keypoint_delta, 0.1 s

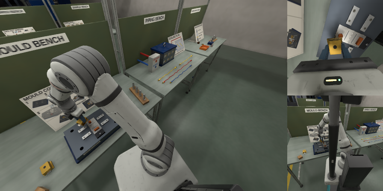R -418 578 319, 0 100 -1, 96 -1 -29, 40. Base. Head -29 47. Camera 714, 0 73 68, 100 0 0

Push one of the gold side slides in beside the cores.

R550500529537500492462501509 B500500500 E500501
